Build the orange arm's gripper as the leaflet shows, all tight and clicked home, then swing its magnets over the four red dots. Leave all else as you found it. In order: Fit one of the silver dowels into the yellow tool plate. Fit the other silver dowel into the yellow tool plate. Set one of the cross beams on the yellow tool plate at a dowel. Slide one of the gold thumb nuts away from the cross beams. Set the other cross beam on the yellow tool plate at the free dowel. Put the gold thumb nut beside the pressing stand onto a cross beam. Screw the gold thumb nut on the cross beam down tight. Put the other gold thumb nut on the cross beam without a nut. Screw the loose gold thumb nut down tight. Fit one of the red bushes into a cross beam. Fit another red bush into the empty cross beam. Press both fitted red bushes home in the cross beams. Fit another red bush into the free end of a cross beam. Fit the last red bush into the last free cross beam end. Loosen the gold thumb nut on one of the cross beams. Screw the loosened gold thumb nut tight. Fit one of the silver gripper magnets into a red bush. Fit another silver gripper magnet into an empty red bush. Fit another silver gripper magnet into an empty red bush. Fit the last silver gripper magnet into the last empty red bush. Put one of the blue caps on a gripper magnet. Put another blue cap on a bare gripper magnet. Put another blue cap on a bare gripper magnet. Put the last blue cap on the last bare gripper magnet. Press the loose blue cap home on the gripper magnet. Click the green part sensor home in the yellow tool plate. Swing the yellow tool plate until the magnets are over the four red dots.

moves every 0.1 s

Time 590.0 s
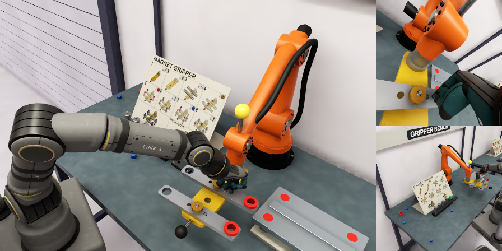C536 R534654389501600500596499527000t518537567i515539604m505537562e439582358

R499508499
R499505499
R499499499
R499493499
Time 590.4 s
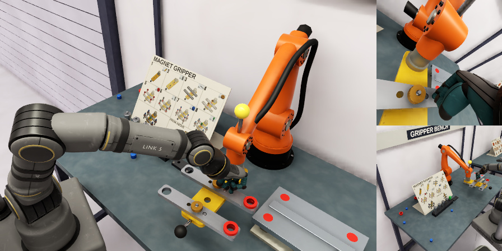C536 R534653389500600500596500527000t518537567i515540604m505537563e439582358

R499487499
R499483498
R495486494
R491492489
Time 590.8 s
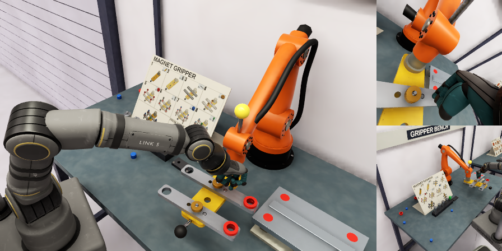C536 R533649388499600500596501527000t518537567i515540605m505537563e437581358

R487497485
R486500484
R485501484e484494505
R485501485
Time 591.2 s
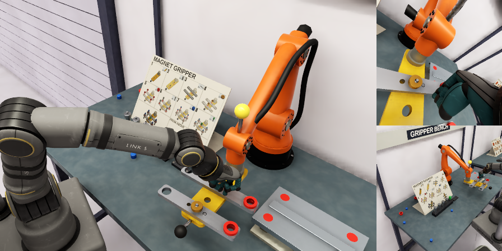C536 R528648382500600500596501527000t518537567i515540605m505537563e432579358

R486500485
R486500485
R486500484
R485500484
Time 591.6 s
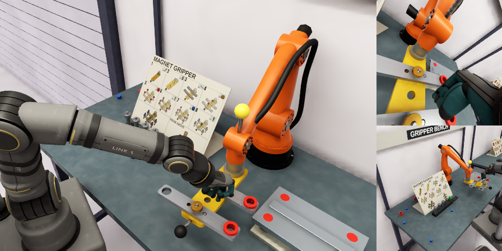C536 R524648377500600500596501527000t518537567i515540605m505537563e426577360

R485500484
R485501485
R486503485
R487505487
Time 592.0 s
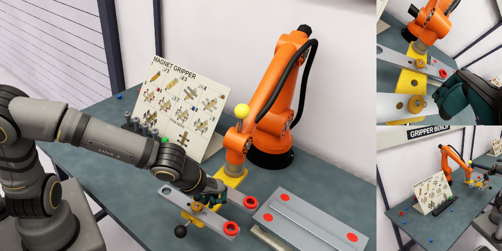C536 R519649372500600499596501527000t518537567i515540605m505537563e422576363

R491508491
R496509495
R499510499
R500508500
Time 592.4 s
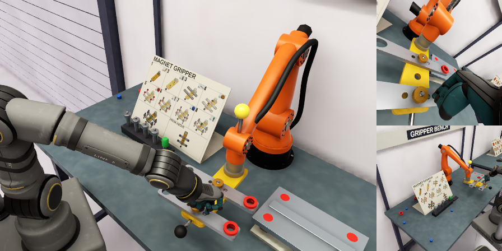C536 R517652370499600500596501527000t518537567i515540605m505537563e421576363

R500505500
hold
hold
hold
R501501500
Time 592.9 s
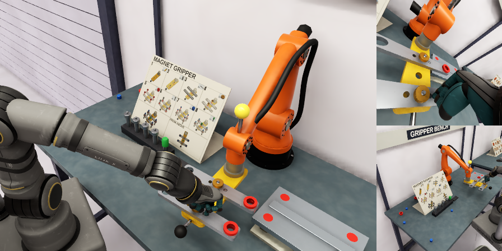C536 R517653370499600500596501527000t518537567i515540605m505537563e421576363

R500502500
R500504500
R500505500
R501506500
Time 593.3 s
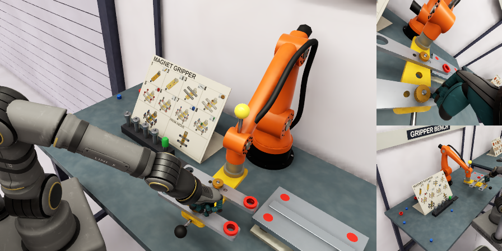C536 R517653370500600500596500527000t518537567i515540605m505537563e421576362

R500508501
R500509500
R499510500
hold
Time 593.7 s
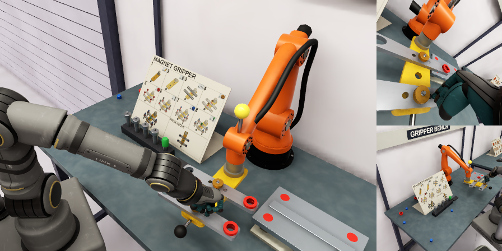C536 R517654370500600500596500526000t518537567i515539604m505537562e422576361

hold
R498510499
hold
hold
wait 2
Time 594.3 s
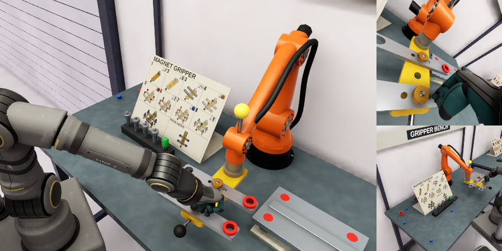C536 R518654370500600500596500526000t518537567i515539604m505537562e422576361

hold
R497508499
R497505499
R497503500
R498500500
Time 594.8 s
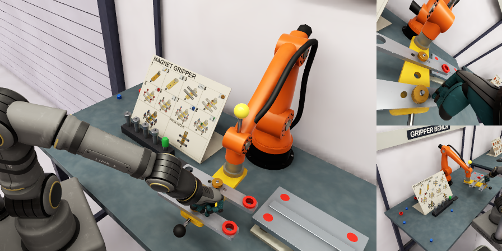C536 R517653370500600500596500526000t518537567i515539604m505537563e422576362

R499497500
R499496500
R500495500
R500495500
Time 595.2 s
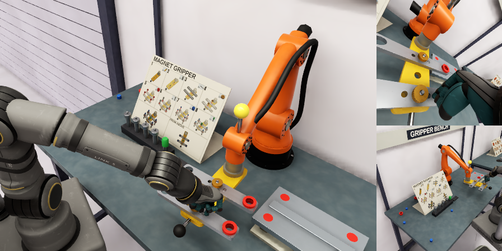C536 R517652370499600500596501526000t518537567i515540605m505537563e421576363

R501496501
R501498500
hold
hold
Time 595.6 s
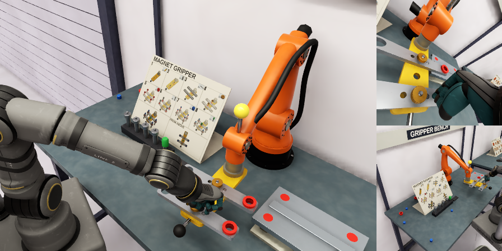C536 R517652370499600500596501527000t518537567i515540605m505537563e421576363

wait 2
R500501501
R499501501
R498501502
R497501502
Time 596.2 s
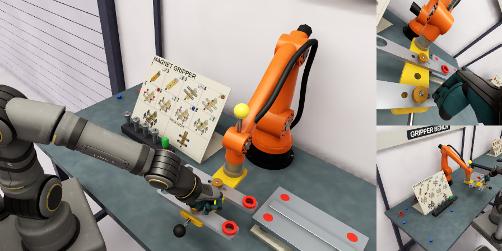C536 R516652370499600500596501527000t518537567i515540605m505537563e420576363

R496501503
R495502504
R496503504
R497504502
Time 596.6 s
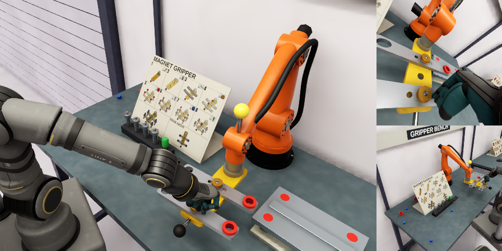C536 R515652372499600499596501527000t518537567i515540605m505537563e419575363

R499504501
R499504501
R500503501
R501503501
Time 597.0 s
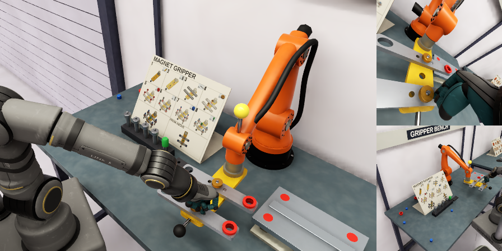C536 R514653372499600500596501527000t518537567i515540605m505537563e419575363

hold
Ri499501500
hold
hold
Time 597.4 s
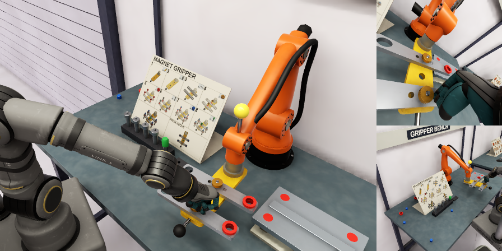C536 R515653372499600500596501526000t518537567i515539604m505537563e419575363

Ri499503501
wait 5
R500503500
R500505499
R500506499
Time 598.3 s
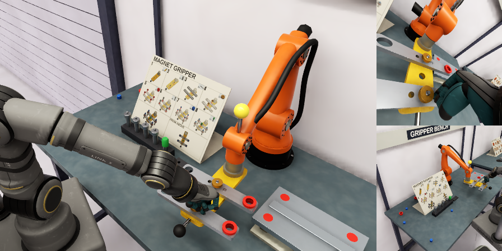C536 R515654372500600500596500526000t518537567i515539604m505537563e419575363

R500508500
R500509500
R499511500i499505501
hold
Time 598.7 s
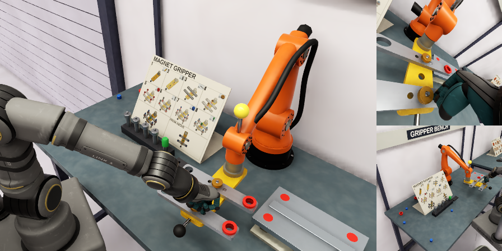C536 R515654372500600500596500526000t518537567i515536602m505537563e420575363

R497511499
R497511499i498510503
Ri498508503
Ri498511504
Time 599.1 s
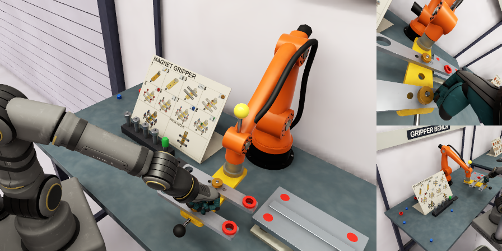C536 R516654372500600500596500526000t518537567i515536601m505537563e421575364

Ri498507503
Ri498509504
Ri499505503
Ri498507504
Ri499503502
hold
R496511499i500502501
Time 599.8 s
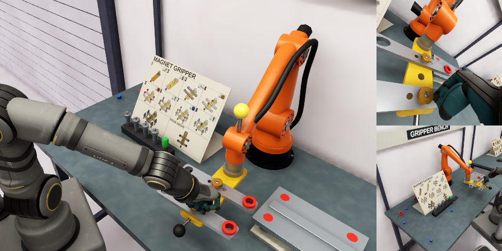C536 R516654372500600500596500526000t518537567i516535602m505537563e421575364

hold
Ri499502501
hold
R497508498
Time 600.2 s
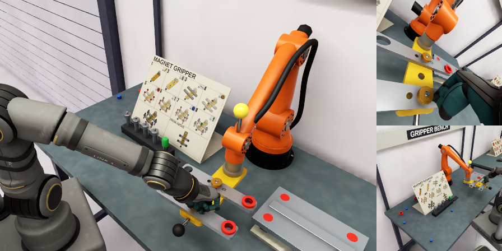C536 R515654372500600500596500526000t518537567i516532600m505537563e421575364

R496505498
R496501497i499503502
R497496497
R499491497
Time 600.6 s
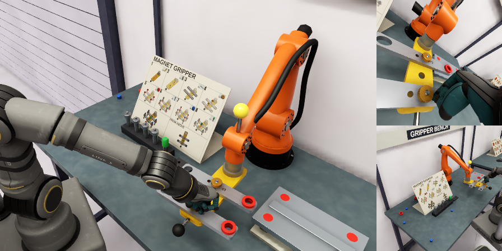C536 R514654372499600499596501527000t518537567i515535602m505537563e420576364

R504488496500499500500
R509486496500497500500i499502501
R513488494500496500500i499504502
R516490492500495500500i499504502
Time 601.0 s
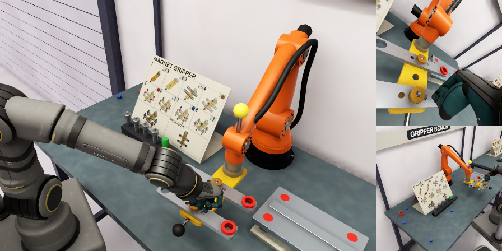C536 R517649370499600500596501529000t518537567i515538604m505537563e420575364

R516492490500494500500
R517493488500494500500i500501500
R516493488500495500500i500501500
R517493489500495500500
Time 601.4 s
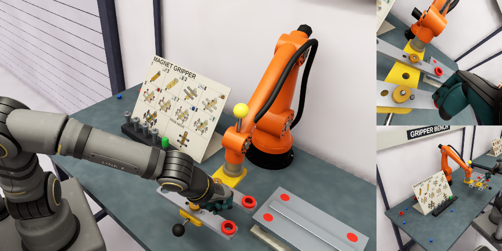C536 R522647366499600500593501536000t518537568i515538604m505537563e425577357

R517493490499495500500i500501501
R516494491500495500500i500501500
R514494492500495500500
R512496493500496500500i500502501
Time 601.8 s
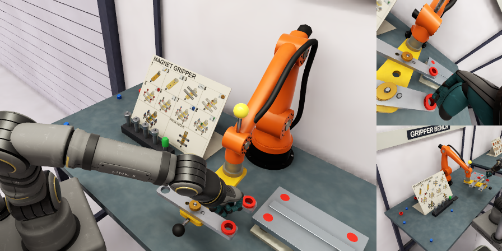C536 R528645363499600500591501541000t518537568i515539604m505537563e429580350

R509497495
R507498497
hold
R502499500
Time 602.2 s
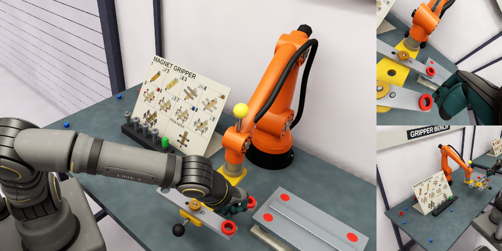C536 R530644362499600499591501542000t518537568i515541605m505537563e431582348

R501500500500499500500
hold
hold
hold
Rt500500504i499504501m500500501
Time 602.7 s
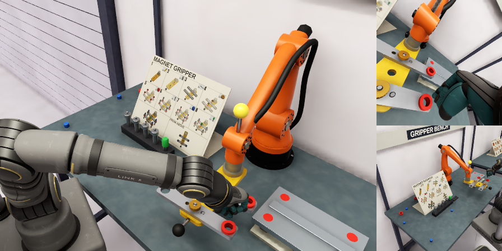C536 R530644362499600499590501543000t518537568i515541605m505537563e432582348

Rt499496521i499519504m500502515
Rt497477535i501536502m499515532
Rt495457532i502538501m498543540
Rt496458518i504533496m499546529
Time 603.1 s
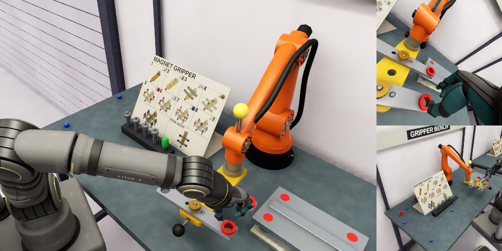C536 R530644362499600499590501543043t514511605i515573608m503559601e432582348

Rt498471503i503521496m500539512
Rt499486498m500521501
Rm500509499
Rt500497499
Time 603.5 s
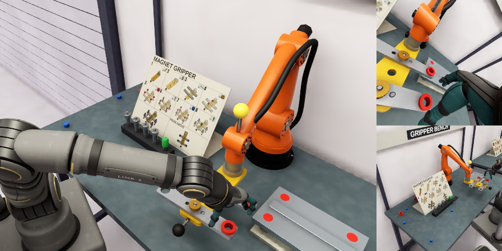C536 R530644362499600499590501543081t513489603i518589604m503589605e432582348

Rt500503501i500497501m500499500
R500501500500498500500t500509502i500491501m500492500
R500501500500496500500t500513501i500488501m500488500
R500503500500492500500t500512500i500489500m500489500
R500504500500489500500t500510500i500491500m500488500
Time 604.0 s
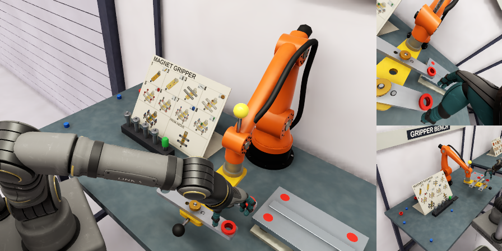C536 R529644362499600499588501547064t513502605i518577606m503579605e432583346

R500505500500486500500t500510500i500490500m500488500
R500506500500484500500t500512500i500490500m500488500
R500506500500482500500t500511500i500490500m500488500
R501506500500482500500t500510500i500488500m500488500
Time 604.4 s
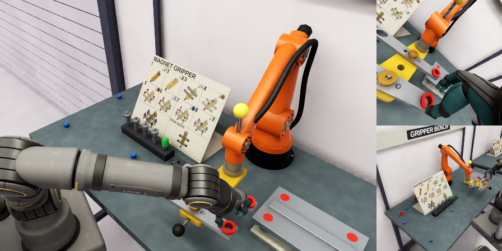C536 R529646362499600499579501561039t513514605i518565606m503565606e435587341

R500506500500482500500t500510500i500487500m500488500
R500506500500483500500t500510500i500493500m500494500
R500506500500485500500t500504500i500495500m500495500
R499506500500489500500t500500499i500497499m500499499
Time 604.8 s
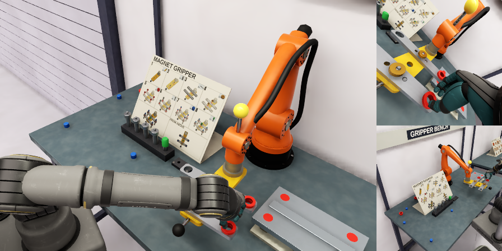C536 R529648362499600499567501574019t513523605i518555606m504555606e438592336

R500505500t501505498i500494498m500496499
R500504500t500503500i500499500m500499500
R500502501i500501500
hold
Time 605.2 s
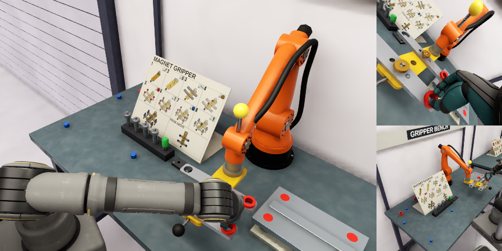C536 R529650361500600499561501579013t513526604i518551605m504552605e439593335

hold
hold
R500501500
hold
R501502500
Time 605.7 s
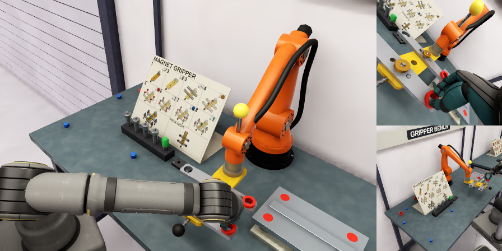C536 R529650361500600499561501579014t513526605i518553605m504553605e439593335

R501503500
R501505500
R501506500
R500506500
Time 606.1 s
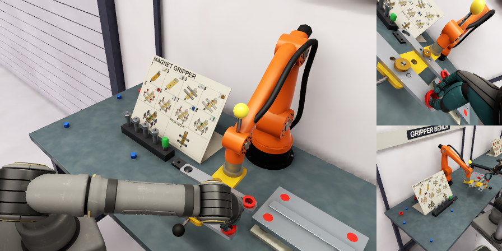C536 R529651361500600499561501579014t513526605i518553605m504553605e439593334

R500508500
R500509500
R500510500
R500511500
hold
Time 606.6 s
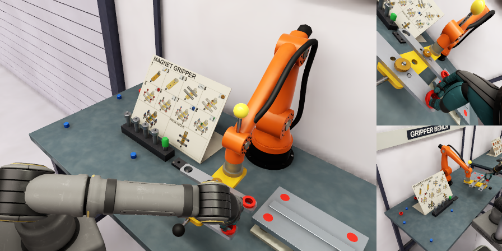C536 R529651362501600499561500579014t513526605i518553605m504552605e439593334

hold
R501511499
hold
Ri500500501
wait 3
R500509499
R500507499
R500504499
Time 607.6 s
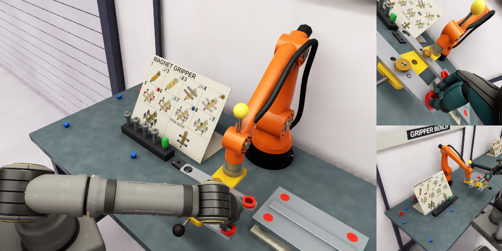C536 R529651362500600499561500579013t513527605i518552605m504552605e439594334

R500501499
R501499499e500498503
R501497499
hold
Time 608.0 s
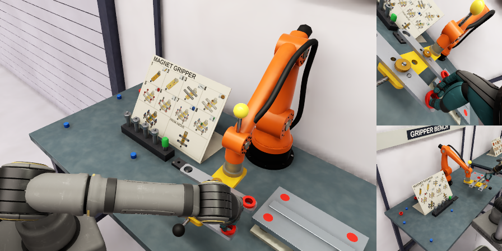C536 R529651361500600499561501579014t513526605i518553606m503553605e439593335

R500497500
R500498500
hold
hold
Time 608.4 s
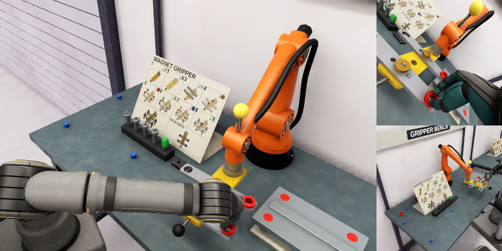C536 R529650361500600499561501579014t513526605i518552606m503553605e439593335

hold
Rt500498500i500502500m500502500
Rt500492500i500507500m500507500
Rt500487500i500513500m500513500
Rt500485500i500515500m500515500
hold
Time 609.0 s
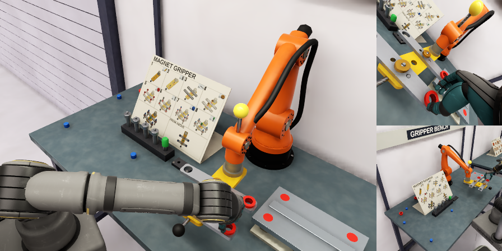C536 R529650361500600499561501579035t513516605i518564606m503564606e439593335

hold
hold
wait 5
R501501501
R501503501
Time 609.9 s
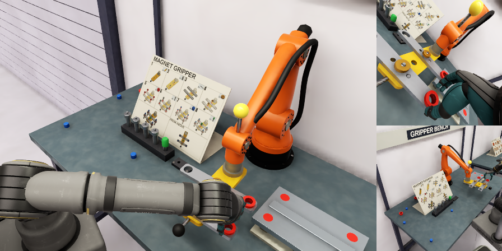C536 R529650361500600499561501579047t513510605i518569606m503570605e439593335

R501505501
R501507500
R501507500
R501507500
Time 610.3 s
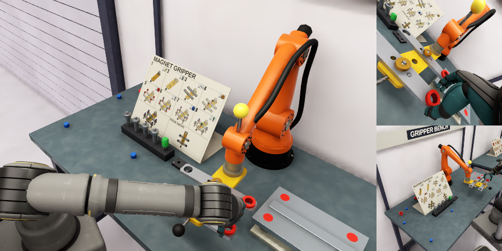C536 R529652361500600499561501579047t513510605i518569606m503570605e439593335

R501505501
R501504501
hold
hold
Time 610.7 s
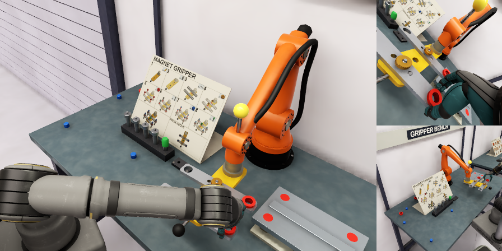C536 R529653361500600499561501579047t513510605i518569606m503570605e440594334

hold
Rt500505500i500498500m500497500
Rt500507500i500496500m500495500
Ri500495500m500495500
R500500500t500505500i500495500m500495500
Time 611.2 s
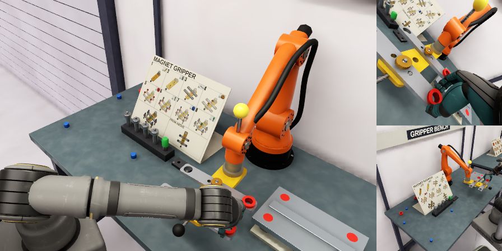C536 R529653361500600499561501579038t513515605i518566606m503566606e440594334

Rt500501500i500499500m500499500
Rt500506499i500496499m500497499
Rt500501500i500497500m500498500
Rt500504499i500497499
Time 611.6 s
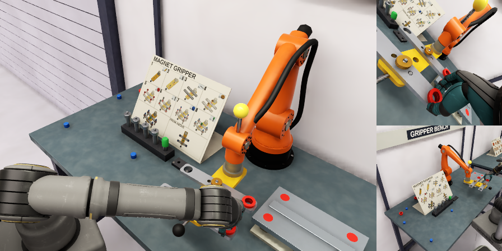C536 R529653361500600499561501579031t513518605i518562605m503562605e440594334

Rt500499500i500499500
Rt500504500i500498500
Rt500507499i500496500m500498499
Rt500507499
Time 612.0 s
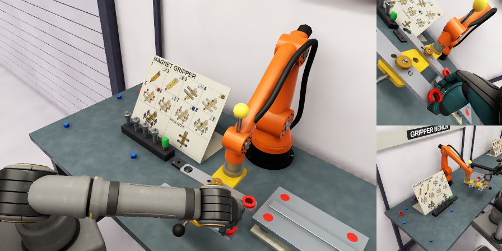C536 R529653361500600499561501579028t513520604i518560605m503562605e440594334

Rt500504499
Rt500501500i500499500
Rt499500500m500499500
Ri500501500
